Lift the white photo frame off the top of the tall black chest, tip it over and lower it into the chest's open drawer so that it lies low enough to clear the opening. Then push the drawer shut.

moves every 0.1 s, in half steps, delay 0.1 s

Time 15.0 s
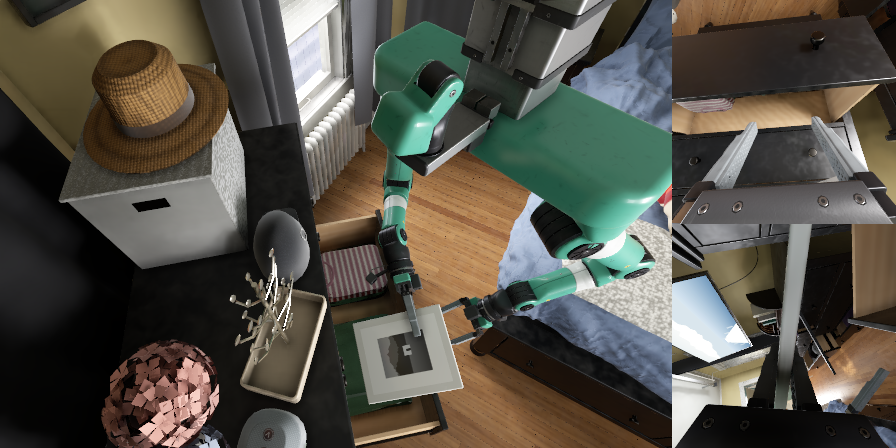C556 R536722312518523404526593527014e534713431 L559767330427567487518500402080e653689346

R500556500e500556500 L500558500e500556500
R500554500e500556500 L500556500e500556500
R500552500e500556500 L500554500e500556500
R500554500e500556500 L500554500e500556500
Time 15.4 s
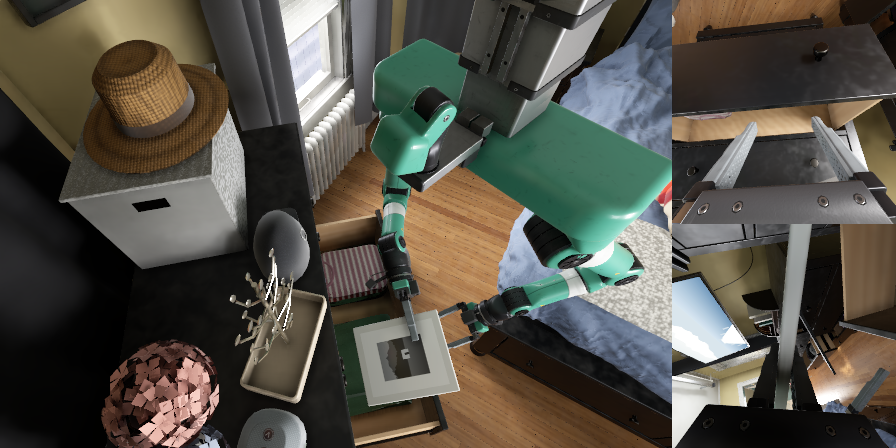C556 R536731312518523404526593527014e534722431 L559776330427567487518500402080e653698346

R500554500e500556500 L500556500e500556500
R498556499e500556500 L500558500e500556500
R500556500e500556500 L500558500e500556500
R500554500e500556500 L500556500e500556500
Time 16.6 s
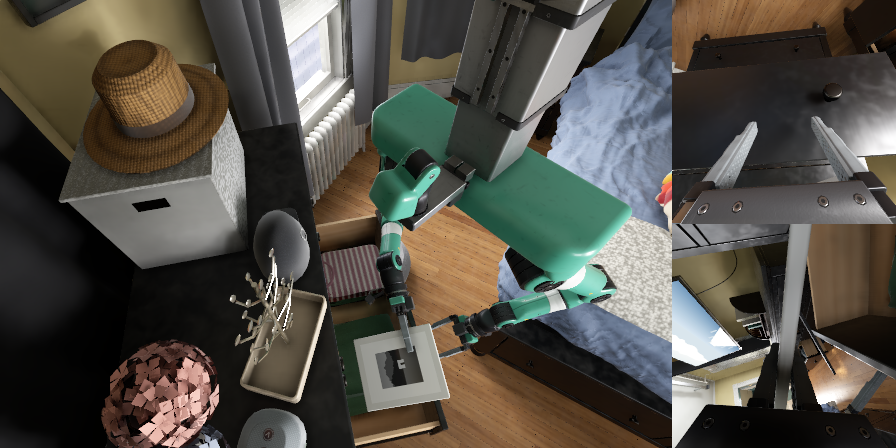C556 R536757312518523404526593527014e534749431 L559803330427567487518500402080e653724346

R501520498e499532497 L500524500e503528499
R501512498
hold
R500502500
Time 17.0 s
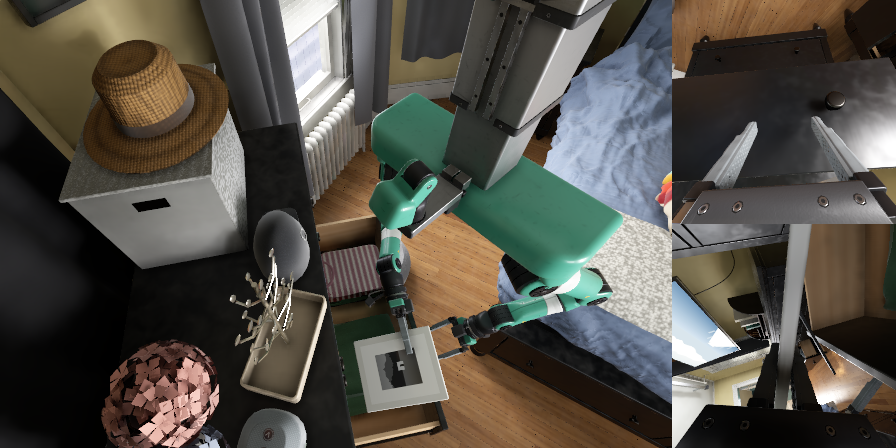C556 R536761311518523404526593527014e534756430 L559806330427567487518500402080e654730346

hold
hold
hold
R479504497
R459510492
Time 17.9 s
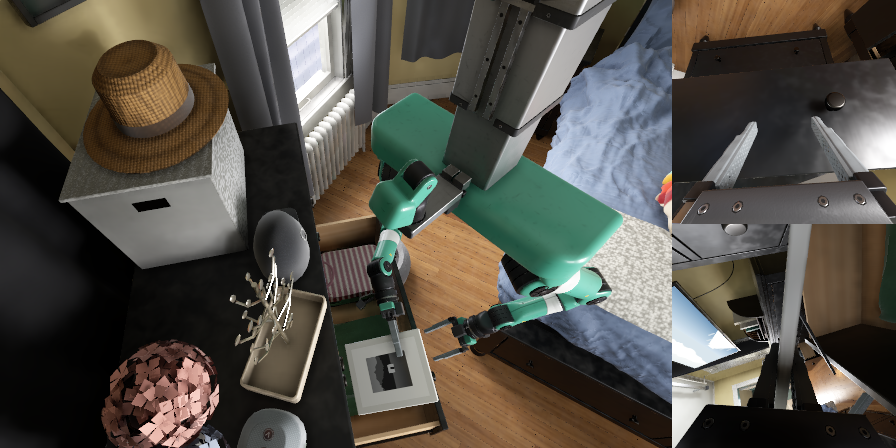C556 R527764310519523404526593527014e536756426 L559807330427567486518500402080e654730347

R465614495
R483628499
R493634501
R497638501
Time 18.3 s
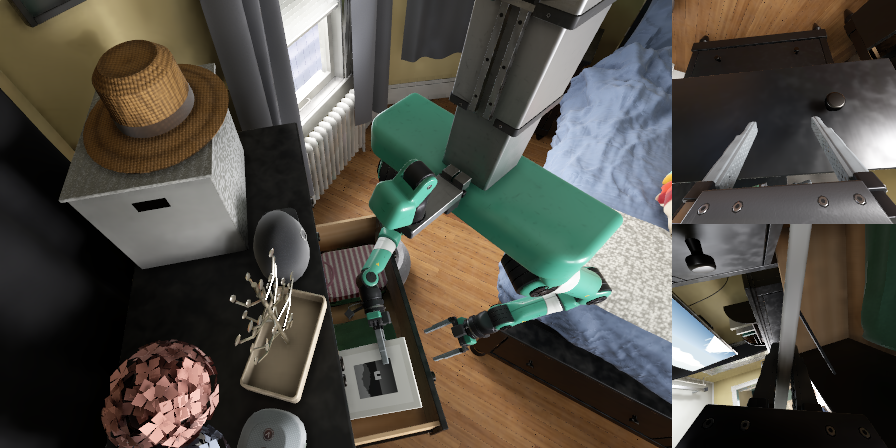C556 R520777309519522404527593526014e536757421 L559807330427567486518500402080e654730347

R499634502
R499628502
R499606502
R499584502
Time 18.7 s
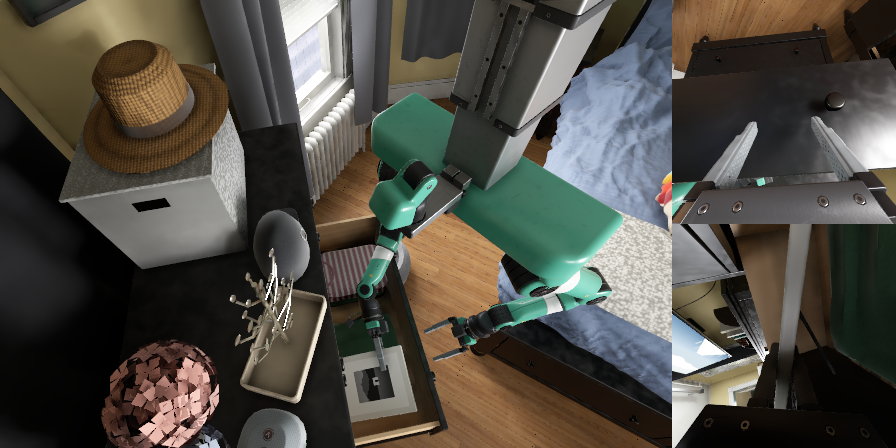C556 R520801309518522404527593526014e532758415 L559807330427567486518500402080e654730347

R500562500
R500548500
R500534500
R497524501
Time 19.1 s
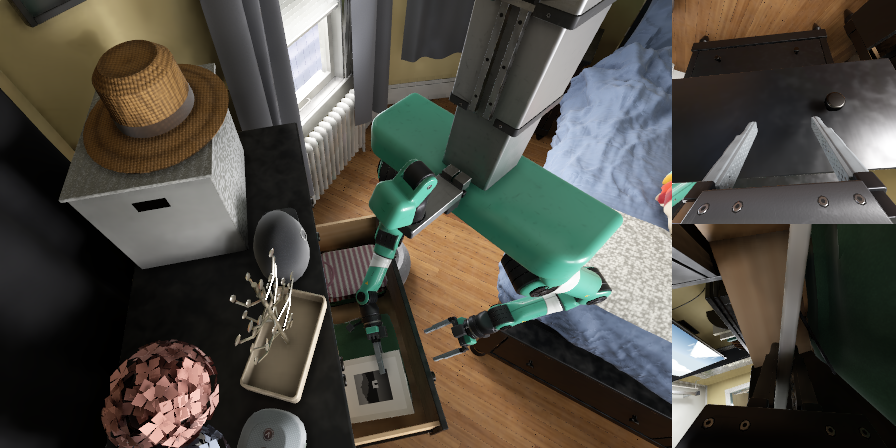C556 R520813309518522404527593526014e528758407 L559807330427567486518500402080e654730347

R497516501
hold
R500504500
hold
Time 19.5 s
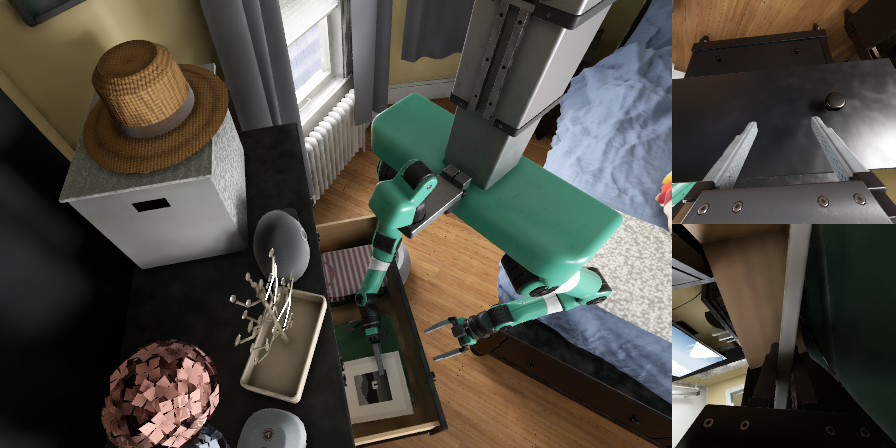C556 R520816309518522404527593526014e526757404 L559807330427567486518500402080e654730347

hold
hold
hold
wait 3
R502502501501500503518
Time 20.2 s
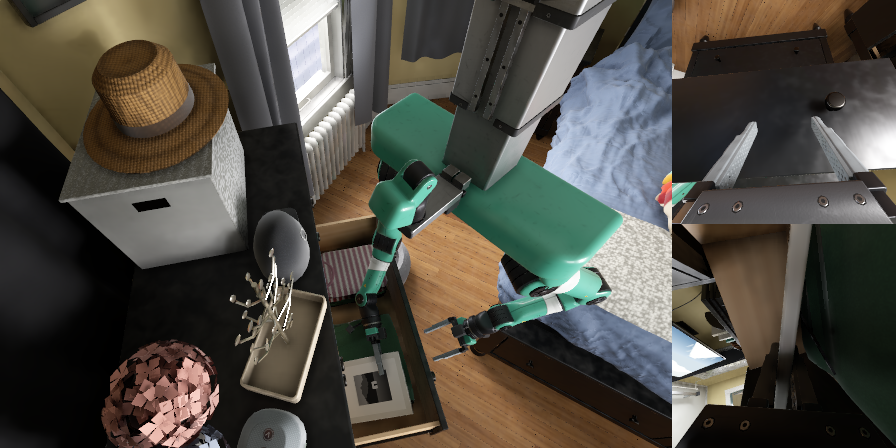C556 R519817309518522404527593526014e526757404 L559807330427567487518500402080e654730347

R502504501502500501538
R502510501504500502500
R499512502505500503540
R497516501507500503538
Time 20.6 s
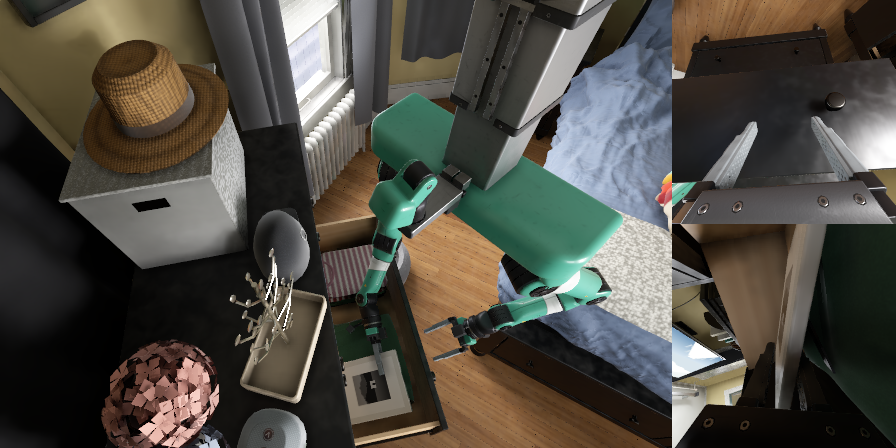C556 R520817309518523404527592527034e526757404 L559807330427567487518500402080e654730347

R498518504510500502532
R499520506510500502500
R498520508510500502500
R496512514
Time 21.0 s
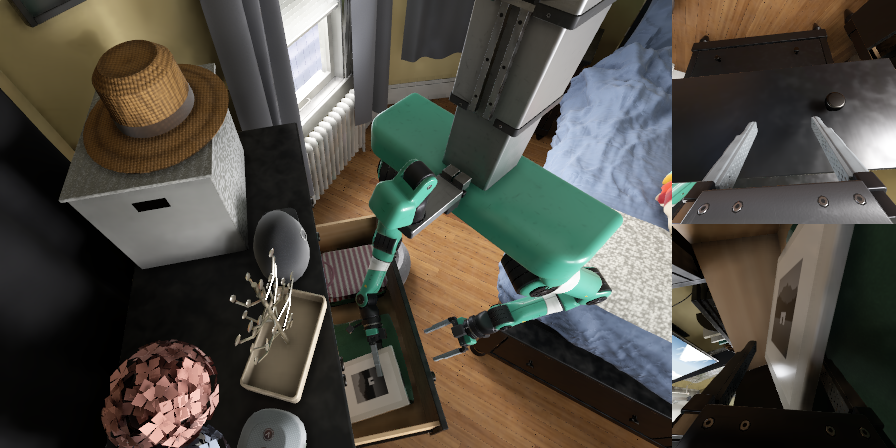C556 R520820310517527405525592531080e527757404 L559807330427567487518500402080e654730347

R496502522504500500500
R492490541
R489482561 L500500500
R485474575
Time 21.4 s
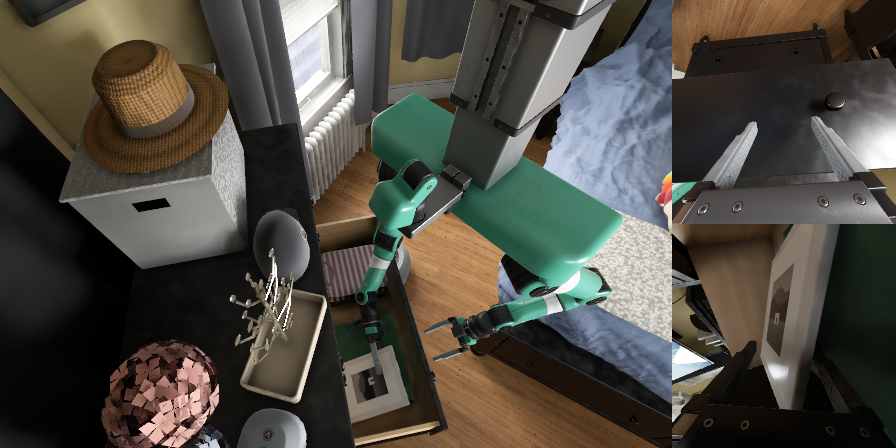C556 R519821313517530406525591534080e528758407 L559807330427567487518500402080e654730347

R486466582
R489440576498500499500
R493412567 L501500498500500500480
R496388556
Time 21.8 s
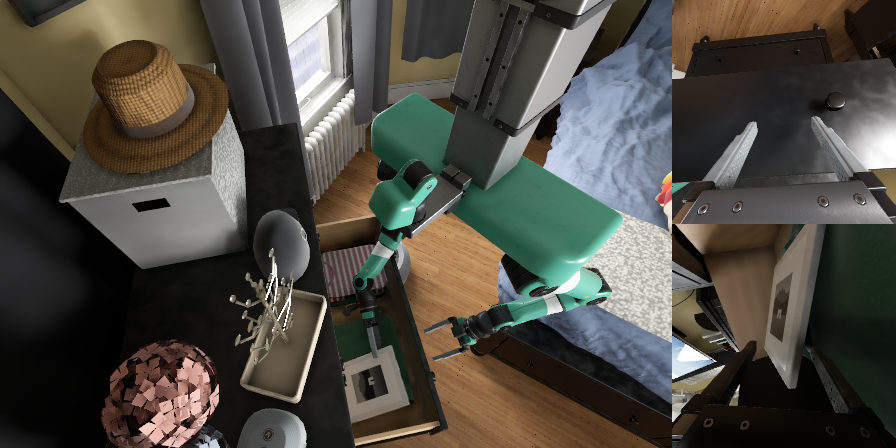C556 R517815325517531406525591534080e536757418 L559807330427567487518500402080e654730347

R498374547496500498500 L501500498500500500460
R500366542496500500500
R499364539 L498500499500500500460
R502364538496500500500 L500500500500500500469
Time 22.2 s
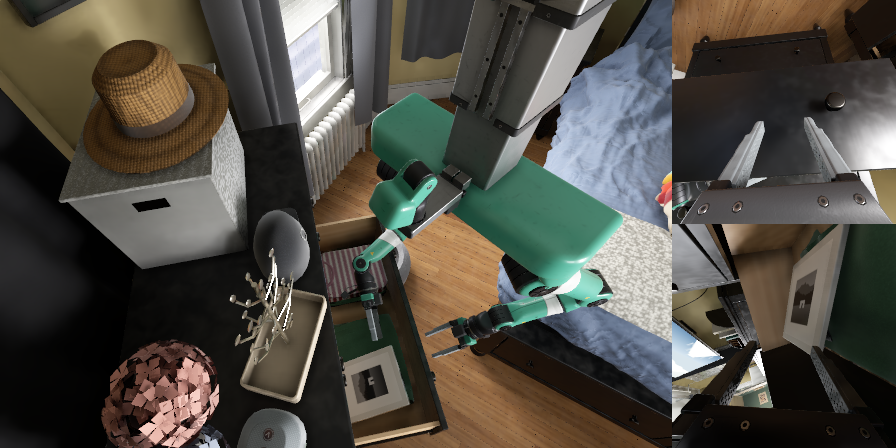C556 R516797334517530406525591533080e549754426 L559807330427567487518500402052e654730345

R501370536 L500500500500500500463
R503386532
R502408525496498498500
R501434518
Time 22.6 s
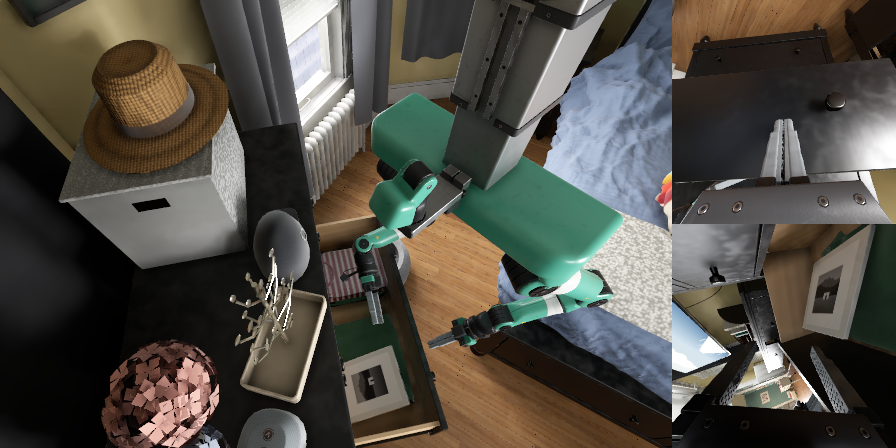C556 R516776340517529406525591533080e558751426 L559807330427567487518501402000e654730345

R501458512
R500476504
hold
hold
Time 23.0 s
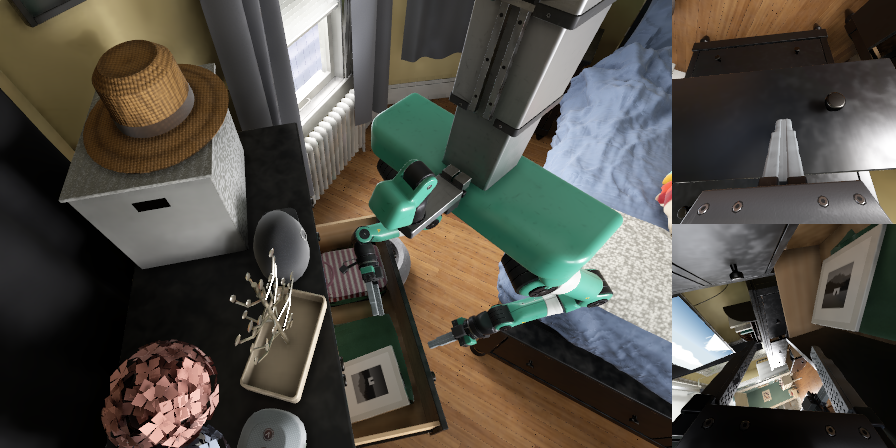C556 R516768342517528406526591532080e561751424 L559807330427567487518501402000e654730345

R500498500
hold
hold
L482498496
L466496493498500499500e479522517
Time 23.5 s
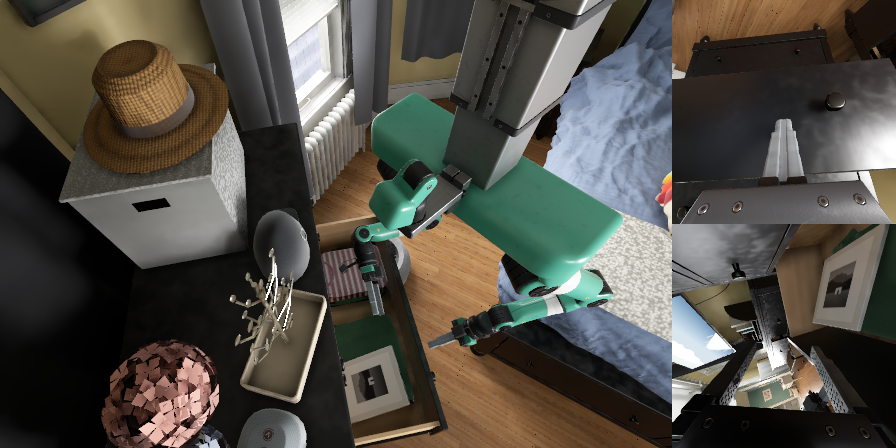C556 R516767342518528406526591531080e560751423 L559807330427567487518501402000e654730345

L458496491e474526519
L461498493e474524519
L469500495e477520511
L470500493
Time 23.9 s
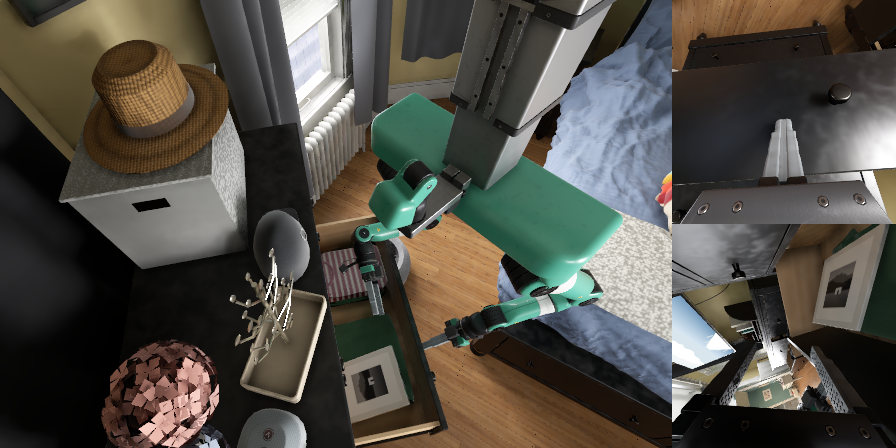C556 R516767342518528406526591531080e560751423 L553806328427567486518500402000e651733347

L461500493e476526489
L447500491e469534472
L423500486
L403498482
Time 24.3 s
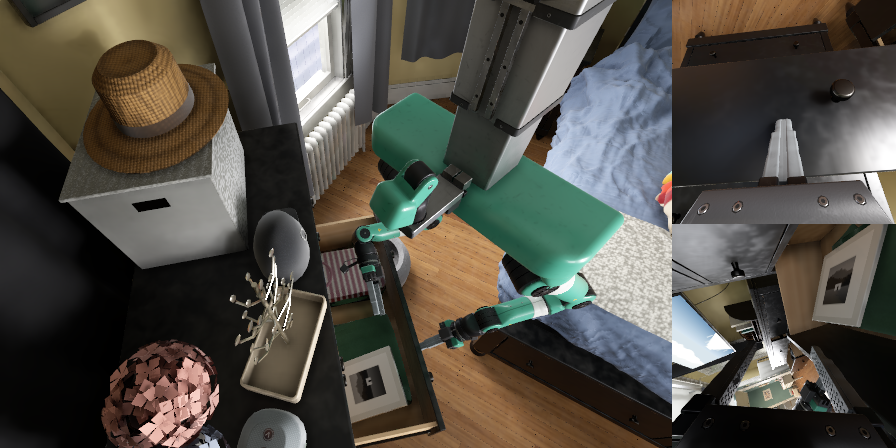C556 R517767342518527406526591531080e560751423 L548807327427567486518500402000e647737347

L384498479
L370498475
L356496473
L348496472
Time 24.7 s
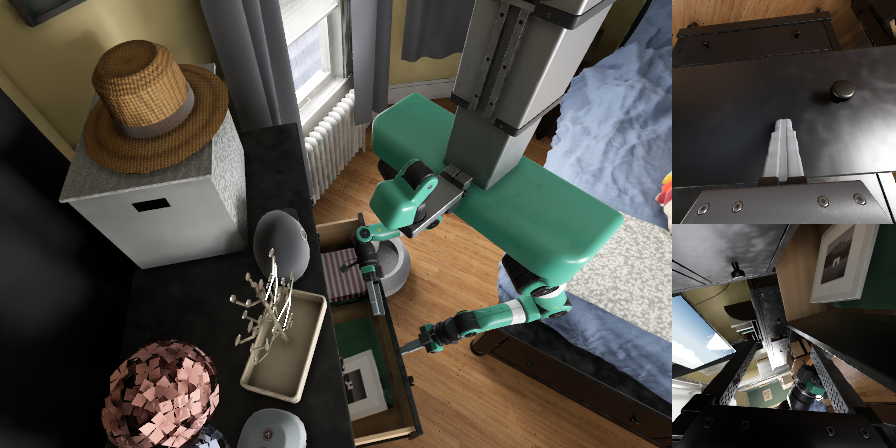C556 R517767342518528406526591531080e560751424 L531807324428568486518500402000e635746344

L346496471
L346496471
L346496471
L350496473
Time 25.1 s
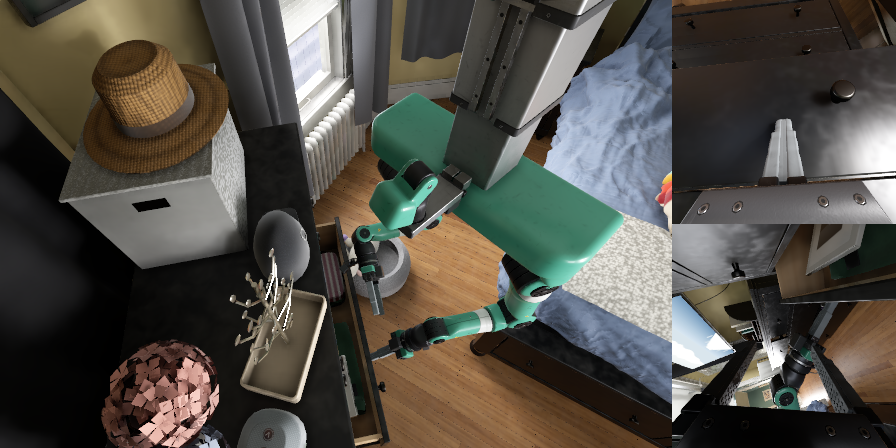C556 R517767342518528406526591531080e560751424 L507807320427568486518500402000e614756340

L370494475
L398496482
L429496487
L451498491
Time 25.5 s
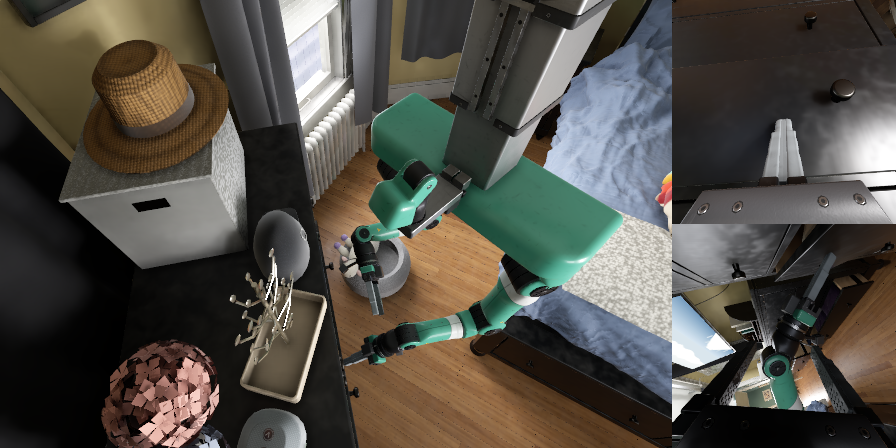C556 R516767342518528406526591531080e560751424 L487807316427567486518500402000e593758336

L463498494
L468498494
L474500495
L480500495
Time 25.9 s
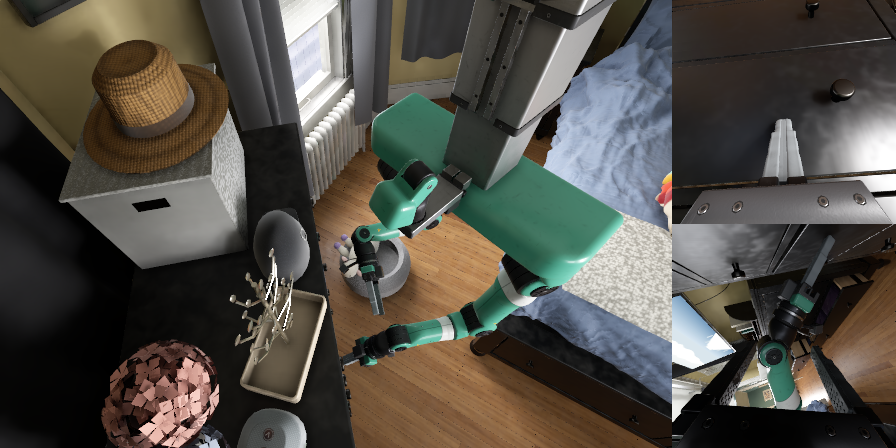C556 R516767342518528406526591531080e560751424 L482806315427567486518500402000e586757335

hold
hold
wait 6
L510500502500498500514
L531500505500498500539
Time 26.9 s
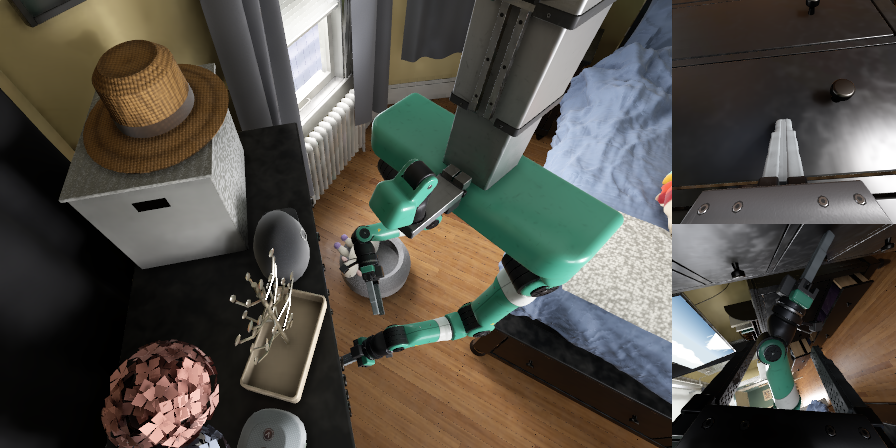C556 R517767342518528406526591531080e560751423 L480806315427567486518500402000e584757334

L563500511
L593502519500500500540
L605502520500500500540
L605500520500500500539
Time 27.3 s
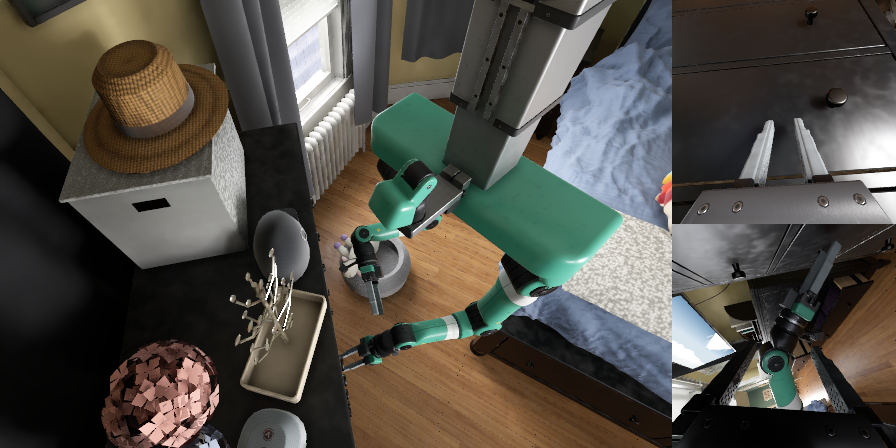C556 R516767342518527406526591531080e560751423 L488806316427567486519500402037e592758336

L591500518
L573500514500500500515
L550500510
L532500506
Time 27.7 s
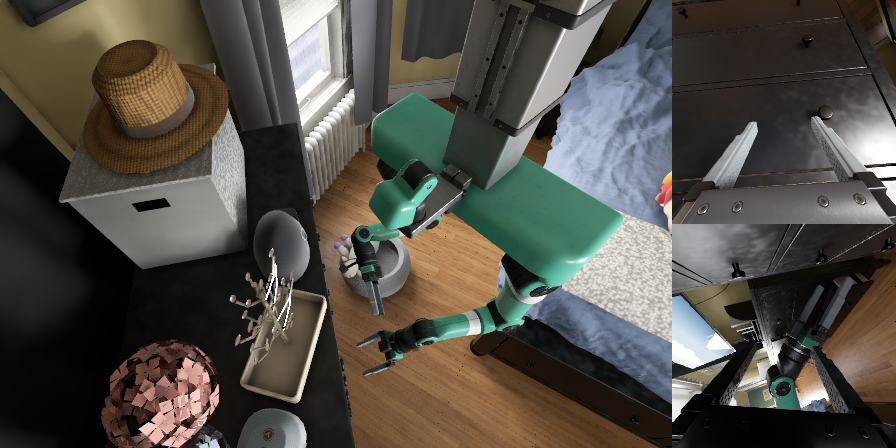C556 R516767342518527406526591531080e560751423 L503806319427567486519500402080e608757339

hold
hold
hold
hold
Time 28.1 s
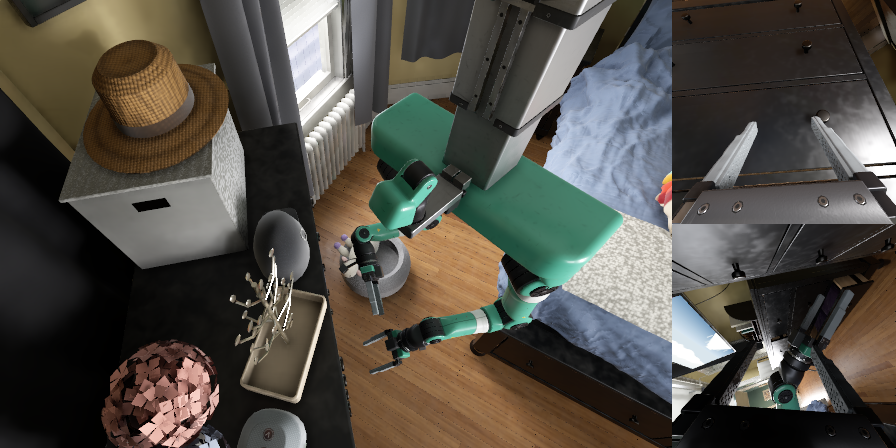C556 R516767342518527406526591531080e560751423 L507806320427567486519500402080e612756339

hold
hold
hold
hold
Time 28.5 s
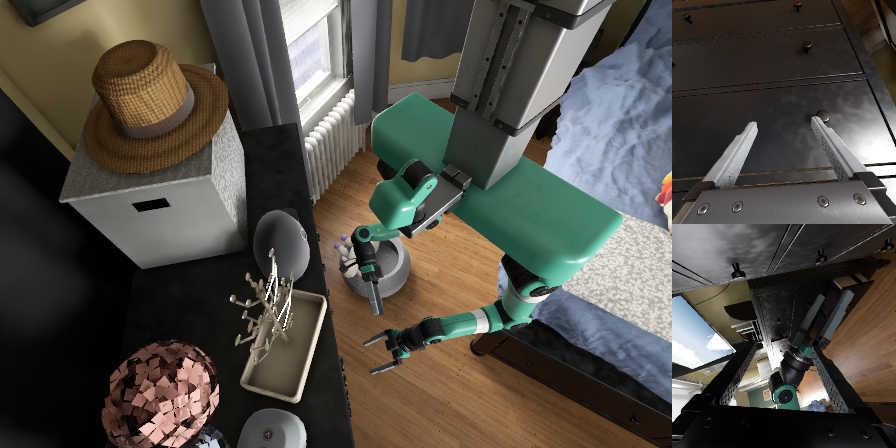C556 R516767342518528406526591531080e560751423 L507806320427567486519500402080e612756339

hold
hold
hold
hold
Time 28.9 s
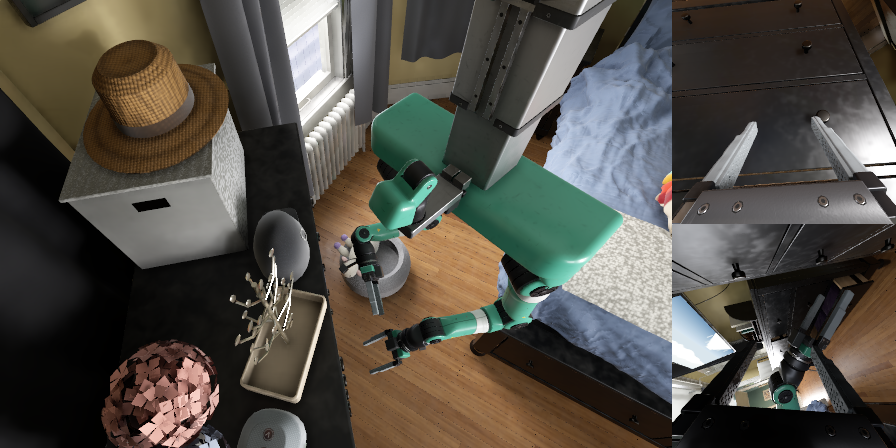C556 R516767342518528406526591531080e560751423 L507806320427567486519500402080e612756339

done
